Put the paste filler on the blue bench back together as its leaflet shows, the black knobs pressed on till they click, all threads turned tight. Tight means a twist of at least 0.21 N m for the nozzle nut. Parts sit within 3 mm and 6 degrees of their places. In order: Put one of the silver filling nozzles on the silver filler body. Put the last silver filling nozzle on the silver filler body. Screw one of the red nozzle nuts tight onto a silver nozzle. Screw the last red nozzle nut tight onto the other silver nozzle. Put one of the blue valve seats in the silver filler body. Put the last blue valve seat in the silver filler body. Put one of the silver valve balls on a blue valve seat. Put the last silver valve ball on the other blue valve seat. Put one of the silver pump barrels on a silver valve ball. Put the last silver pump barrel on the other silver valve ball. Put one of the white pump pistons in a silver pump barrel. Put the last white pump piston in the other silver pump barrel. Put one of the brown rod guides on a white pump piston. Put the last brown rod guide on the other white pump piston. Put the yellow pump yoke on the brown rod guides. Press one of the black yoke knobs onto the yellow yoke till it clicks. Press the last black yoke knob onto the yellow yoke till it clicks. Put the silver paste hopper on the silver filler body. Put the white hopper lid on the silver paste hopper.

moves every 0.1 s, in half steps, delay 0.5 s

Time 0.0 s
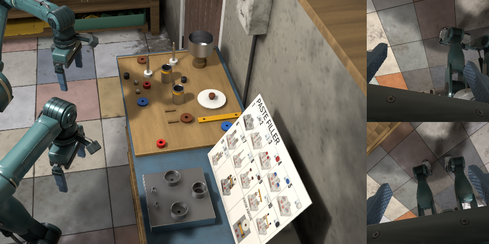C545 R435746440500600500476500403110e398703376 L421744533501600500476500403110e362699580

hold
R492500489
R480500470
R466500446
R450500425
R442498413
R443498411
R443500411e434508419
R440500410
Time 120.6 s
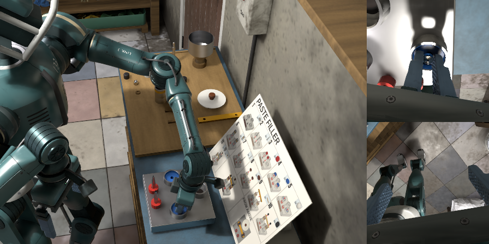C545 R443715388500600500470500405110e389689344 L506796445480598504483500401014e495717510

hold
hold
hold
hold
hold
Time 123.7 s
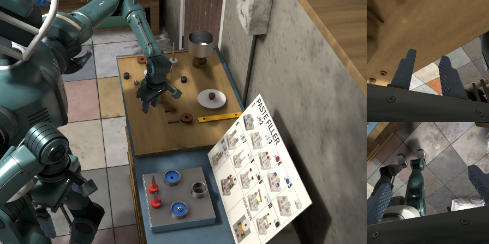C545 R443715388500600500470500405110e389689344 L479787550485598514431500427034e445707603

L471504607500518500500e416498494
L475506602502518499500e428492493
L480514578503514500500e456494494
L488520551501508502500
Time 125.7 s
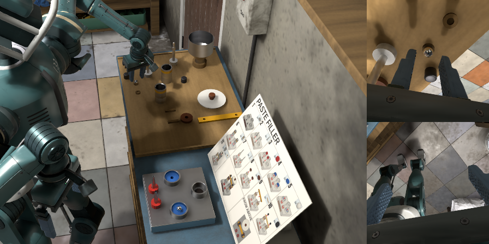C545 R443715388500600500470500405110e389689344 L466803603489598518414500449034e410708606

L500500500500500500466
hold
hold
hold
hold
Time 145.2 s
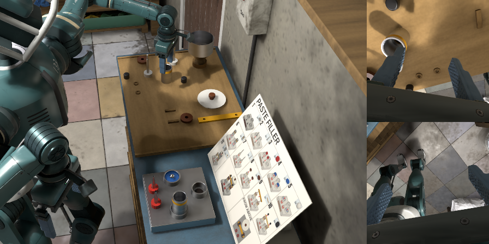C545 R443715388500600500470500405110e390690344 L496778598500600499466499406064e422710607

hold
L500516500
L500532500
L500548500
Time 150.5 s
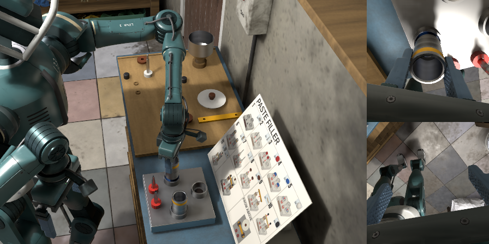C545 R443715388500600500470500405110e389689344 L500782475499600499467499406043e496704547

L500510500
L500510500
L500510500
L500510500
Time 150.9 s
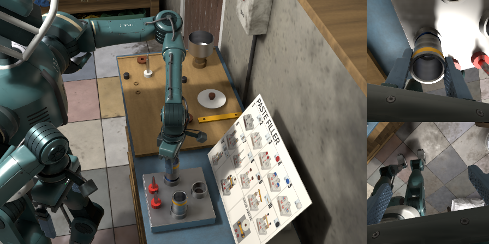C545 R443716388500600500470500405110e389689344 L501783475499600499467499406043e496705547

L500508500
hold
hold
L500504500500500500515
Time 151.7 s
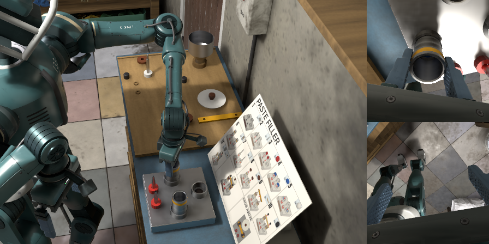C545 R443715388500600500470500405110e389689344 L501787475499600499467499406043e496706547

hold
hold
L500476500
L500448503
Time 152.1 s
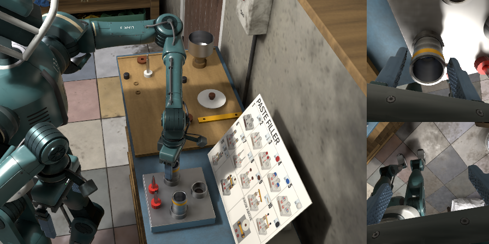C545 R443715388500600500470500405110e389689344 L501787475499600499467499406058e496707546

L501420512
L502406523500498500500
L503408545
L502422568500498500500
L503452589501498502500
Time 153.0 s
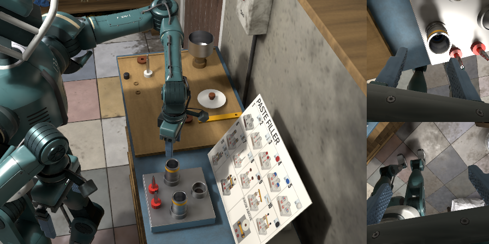C545 R443716388500600500470500405110e389689344 L501763485500600499468499405058e492696559

L488514610502496499500
L484514608502496499500
L481512607501496502500
L479512607501496502500
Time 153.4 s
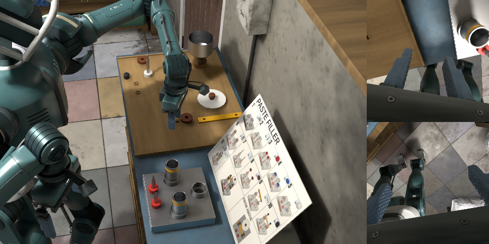C545 R443715388500600500470500405110e389689344 L502761507500600499470499405036e479697579

L477512605500496500500
L475512605500496500500
L473512606e397530528
L470514606503496500500e398530522
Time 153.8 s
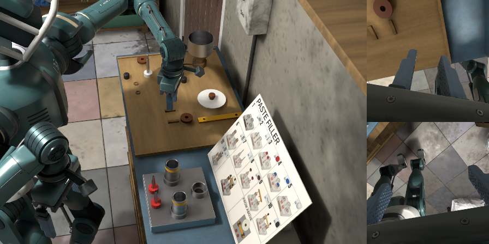C545 R443715388500600500470500405110e389689344 L499764531500600499473499404032e461702595

L472514604e406522514
L470512606501496502500e411514507
L472512604500496500500e417518501
L472512604500496500500
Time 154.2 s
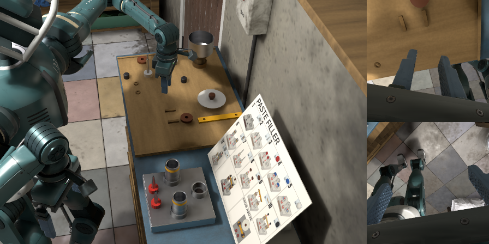C545 R443715388500600500470500405110e389689344 L494767554500600499476499403032e438708605

L470514606502496499500
L470512606502496499500
L472512604501496502500e455508493
L472514604501496502500e468508493
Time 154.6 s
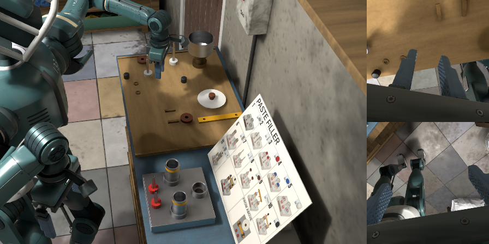C545 R443715388500600500470500405110e389689344 L488769576500600499478499402032e419712606

L473516599502496499500e474504494
L479520577e485504496
L486524549
L493518525501498502500
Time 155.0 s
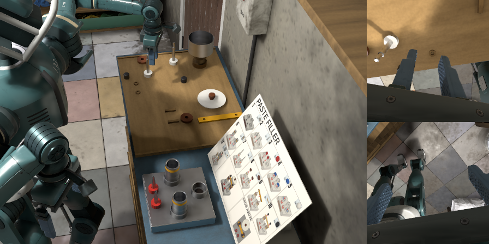C545 R443715388500600500470500405110e389689344 L482772599500600500481500402032e407714605

hold
hold
hold
hold
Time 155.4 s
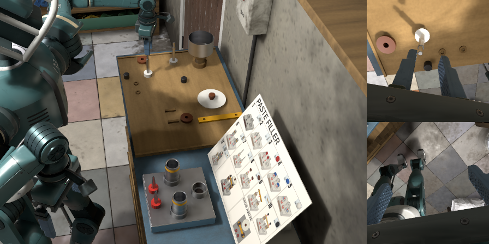C545 R443715388501600500470500405110e389689344 L477776616501600500483500401032e403715604

L500516500
L500534500
L501548502
L500556500
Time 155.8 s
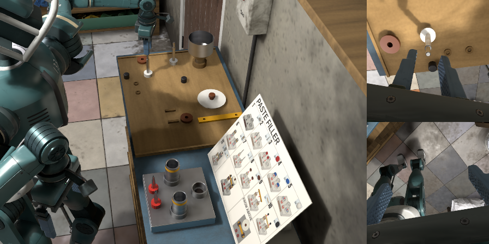C545 R443715388500600500470500405110e389690344 L477777617500600500484500401032e403715604

L500552500e507512500
L500540500
L500522500
hold
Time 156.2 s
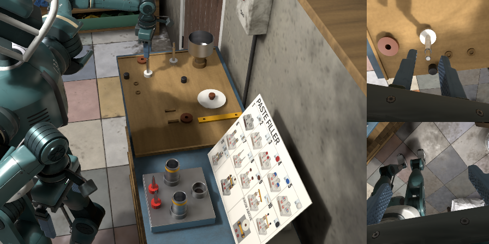C545 R443715388500600500470500405110e389690344 L477783617500600500484500401032e404715604

hold
hold
L498500501500500500468
hold
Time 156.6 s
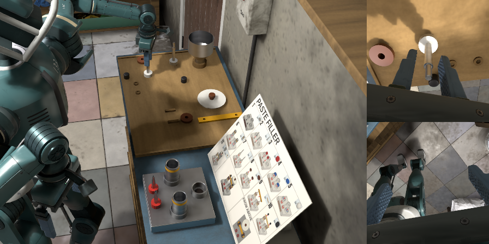C545 R443715388500600500470500405110e389689344 L477792617500600500484500401032e406717604

L500500500
hold
hold
hold
L501492492
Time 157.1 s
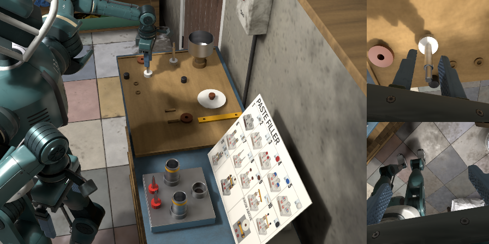C545 R443715388500600500470500405110e389689344 L477792617500600500484500401024e405717604

L506478478
L512470455
L519470424e508500501
L525474405
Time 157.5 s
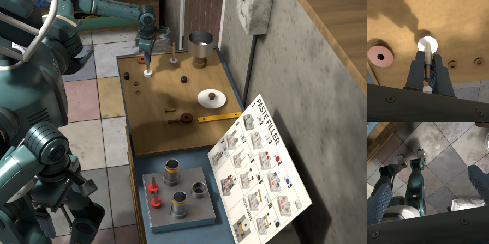C545 R443715388500600500470500405110e389689344 L477792617500600500484500401011e406717604

L528476398
L528478398
L526478397e546496506
L526478397e555498504
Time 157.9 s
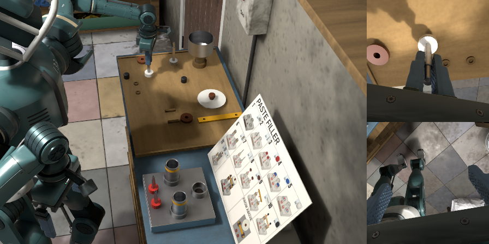C545 R443715388500600500470500405110e389689344 L479787610500600500484500401011e406716604

L529476397e562494504
L528476398e573486502
L528476398e584480496
L528476398e592476490
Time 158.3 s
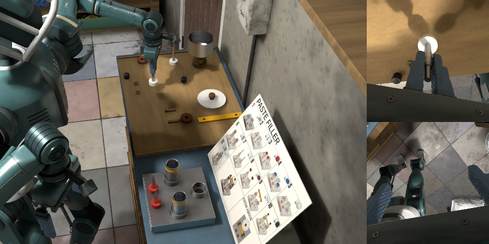C545 R443715388500600500470500405110e389689344 L484782588500600501484501401011e414714606

L528476398
L528478398
L528478398500500500500
L528476398
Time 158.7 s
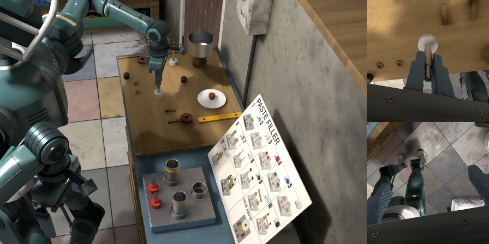C545 R443715388500600500470500405110e389689344 L490778566500600500484500401011e430712606

L528476398e597462447
L526476397499500498500e595460434
L525476398e588460427
L522478398e580470422
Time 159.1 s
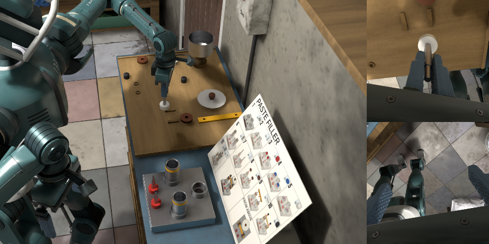C545 R443715388500600500470500405110e389689344 L496773544500600500484500401011e452705600

L521476396e572472418
L518478395
L516476397
L514476396
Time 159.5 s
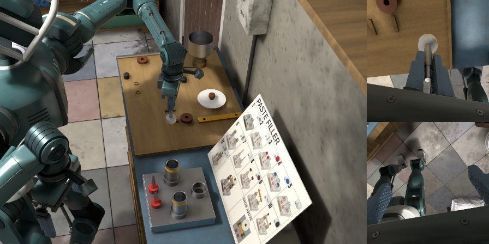C545 R443716388500600500470500405110e389690344 L501768522500600500484500401011e472697586

L511476396
L508478395e534480401
L504478393
L503478394
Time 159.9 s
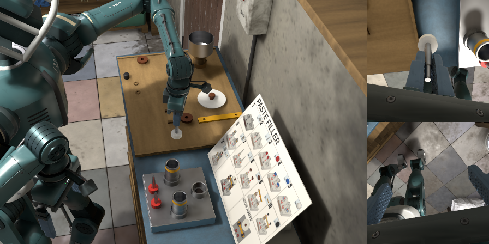C545 R443716388500600500470500405110e389689344 L505763499500600500484500401011e486692568

L500478394499500498500
L501488396
L499504397e502502397
L499524417e499512417
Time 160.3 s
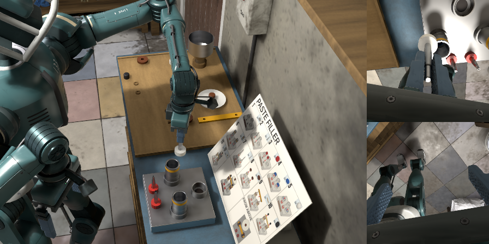C545 R443715388500600500470500405110e389689344 L507758477499600500483500401011e494688547

L500538453
L501538482
hold
L500504500
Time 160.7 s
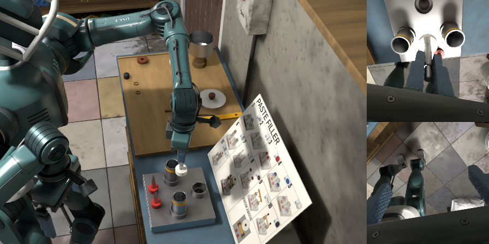C545 R443715388500600500470500405110e389689344 L507755454499600500483500401011e496688525

hold
hold
L498502501
L497506500
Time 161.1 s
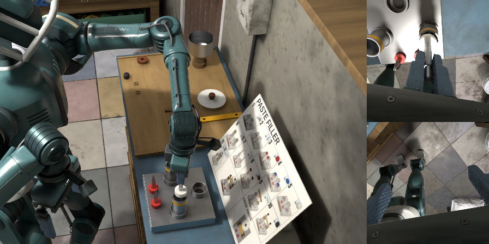C545 R443715388500600500470500405110e389689344 L507762445500600499484499401011e496692518

L496510501
L497510500
L497510500
L500510500
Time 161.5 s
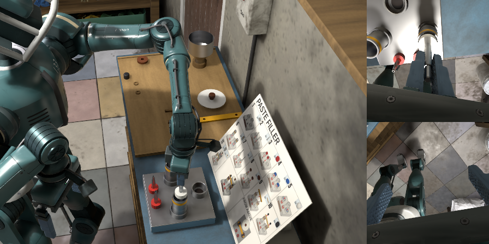C545 R443715388500600500470500405110e389689344 L506762445500600499483499401011e496692518

L500512500
L500512500
L500512500
L500510500
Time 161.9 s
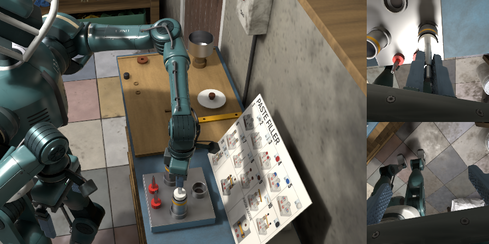C545 R443715388500600500470500405110e389689344 L506765445500600499484499401011e496693518

L500510500
L500510500
L500512500
L500512500
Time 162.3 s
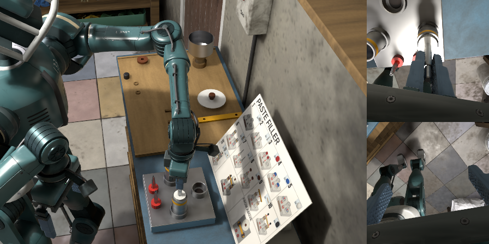C545 R443715388500600500470500405110e389689344 L506767445500600499483499401011e497694518

L500512500
L500510500
L498510501
L500510500
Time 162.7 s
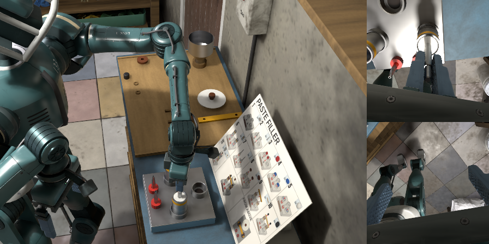C545 R443715388500600500470500405110e389689344 L506770445500600499483499401011e497696518

L500512500
L500512500
L500512500
L500510500
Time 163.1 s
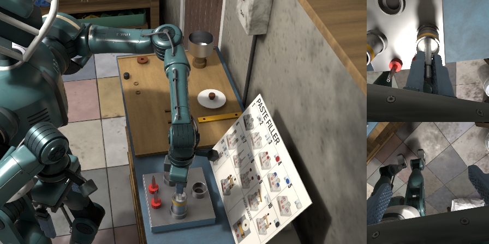C545 R443715388500600500470500405110e389689344 L506772445500600499483499401011e497697517

L500510500
L500510500
L500512500
L500510500
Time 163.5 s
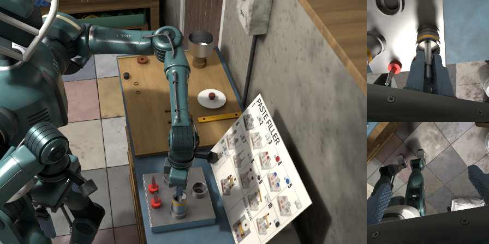C545 R443715388500600500470500405110e389689344 L506775445500600499484499401011e497699517

L500506500
hold
hold
L500500500
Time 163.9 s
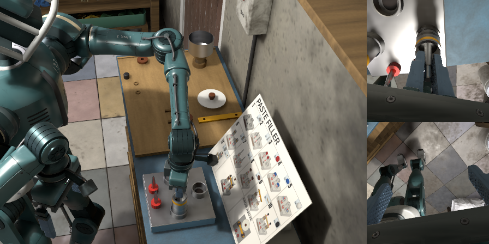C545 R443715388500600500470500405110e389689344 L506777445500600499483499401011e497700517

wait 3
L500502500500500500517
hold
hold
L500502500
hold
hold
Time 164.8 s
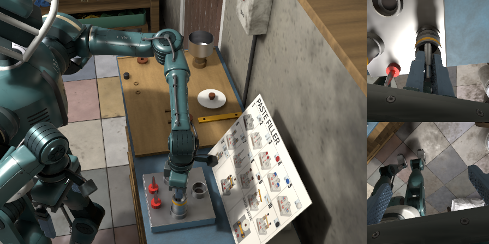C545 R443715388500600500470500405110e389689344 L506777445500600499483499401011e497700517

hold
L500474500
L500446500
L499416506
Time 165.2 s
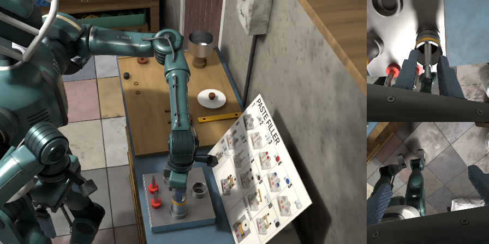C545 R443715388500600500470500405110e389689344 L506778445500600499483499401028e497701517

L497400510e495442516
L497390517
L493394527
L491402546
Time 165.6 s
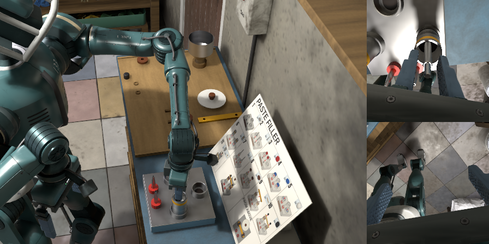C545 R443715388500600500470500405110e389689344 L506772445500600499484499401028e497698518

L487414564
L484438583
L480464598501500502504e483480596
L479492607
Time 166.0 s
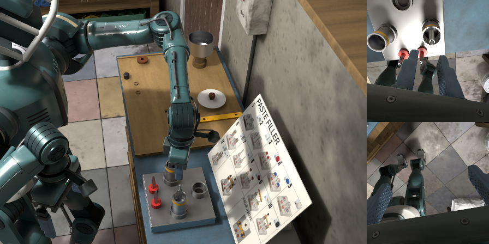C545 R443716388500600500470500405110e389689344 L505750449500600499483499401028e496686523

L478512610
L482524612
L484528611
L487528611e454526600
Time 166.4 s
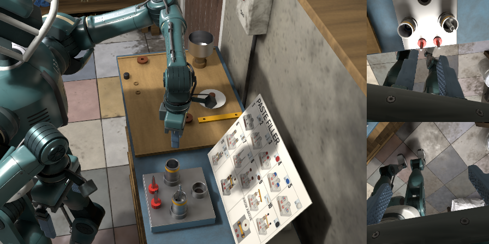C545 R443716388500600500470501405110e389690344 L502736465500600499483499401031e493680541

L488528610
L493526609
L495526610
L497526611
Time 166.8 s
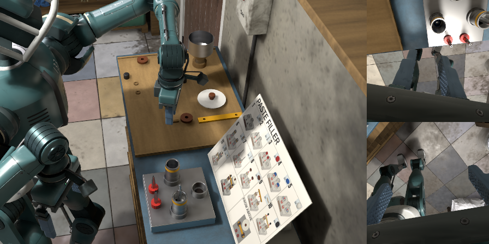C545 R443715388500600500470501405110e389690344 L498740489500600499483499401032e487684564

L498526610
L500526609
L503526609
L505526610501500502500
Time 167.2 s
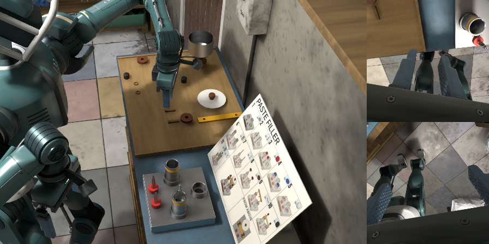C545 R443715388500600500470500405110e389689344 L497745512500600499483499401032e473692584

L507524609
L507526609
L505526610e429536517
L505526610
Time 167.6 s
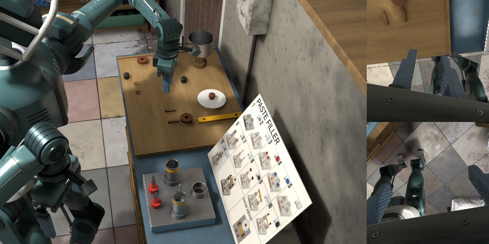C545 R443715388500600500470501405110e389689344 L497751536500600500483500401032e455702599

L506526607
L507526609
L507524609
L507524609e470512502
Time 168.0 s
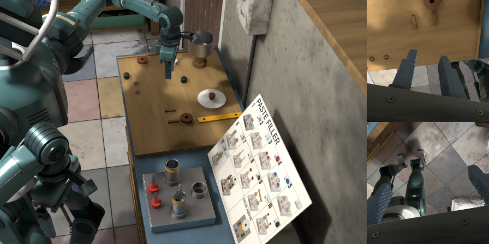C545 R443715388500600500470500405110e389689344 L498756560500600500484500401032e438709605

L505526610e478512501
L507526609e490508500
L508524610
L508524610
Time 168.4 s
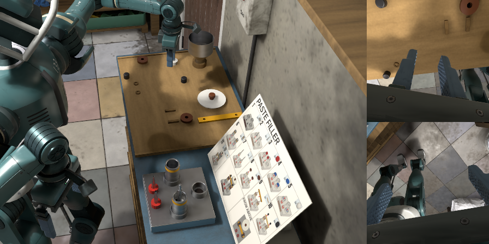C545 R443715388500600500470500405110e389689344 L500762583500600500483500401032e428712606

L507524609
L507526609
L508526603
L508530579
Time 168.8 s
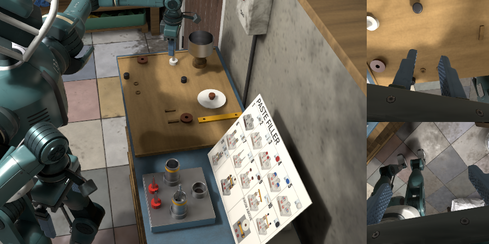C545 R443715388500600500470500405110e389689344 L501767607500600500484500401032e426714606

L508530551
L506518525
hold
hold
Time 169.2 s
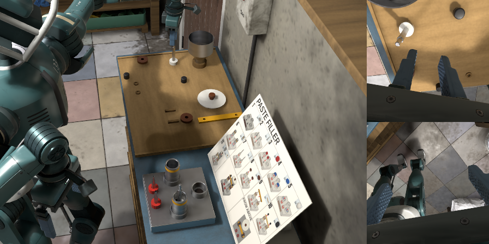C545 R443715388500600500470500405110e389689344 L502773630500600500484500401032e431711606

hold
L500516503
L500534503
L500548503e512504496
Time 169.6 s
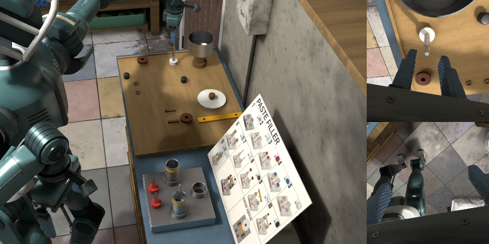C545 R443715388500600500470500405110e389689344 L503777637500600500483500401032e436710605

L500554503e516500495
L501550502e521492495
L500538500e521490495
L500522500e512494496
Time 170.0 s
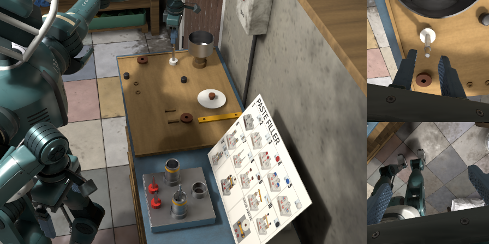C545 R443715388500600500470500405110e389689344 L503780637500600500483500401032e437710605

hold
hold
hold
L500500500500500500468
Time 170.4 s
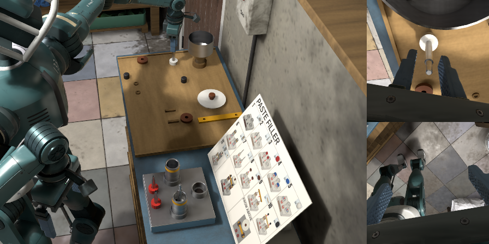C545 R443715388500600500470500405110e389689344 L503791637500600500483500401032e441709604

hold
hold
hold
hold
hold
